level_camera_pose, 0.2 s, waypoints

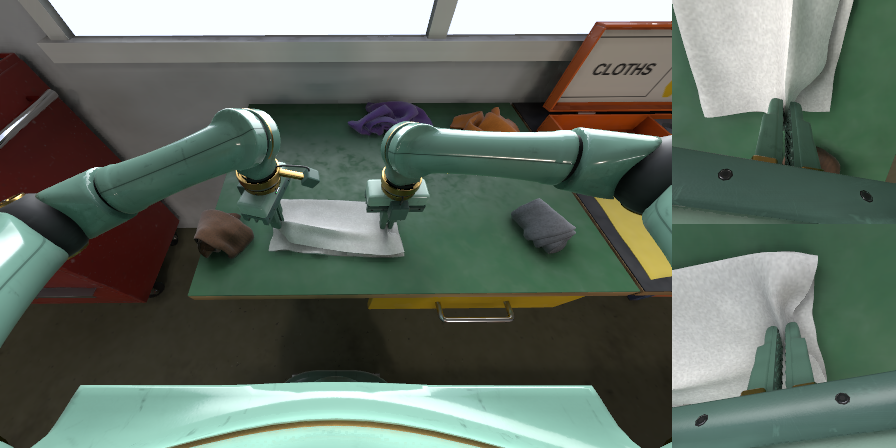R 114 461 299, -1 100 0, 100 1 2, 5. L -125 431 286, 0 100 0, -25 0 -97, 5. Base. Head 0 57. Camera 1279, 0 84 54, 100 0 0
R529615325499600500600501502005 L469608321500600500475500403005 B500500500 E500500

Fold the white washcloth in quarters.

R529616325500600500600500502004 L469608322500600500475500403000 E501500
